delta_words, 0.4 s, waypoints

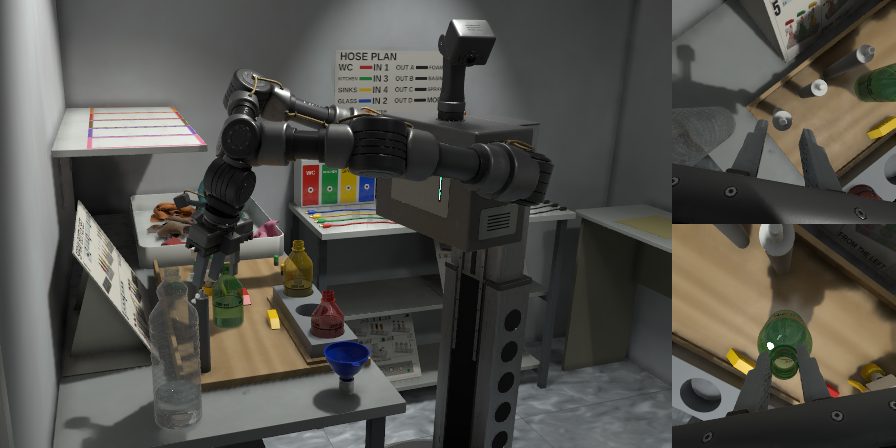R -240 538 1426, -3 100 -7, -90 0 44, 27. L -241 469 1196, -27 95 16, 52 0 86, 35. Base. Camera 695, 1 29 96, 100 -2 0

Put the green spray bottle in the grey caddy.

R up 8 close 6 B500500500
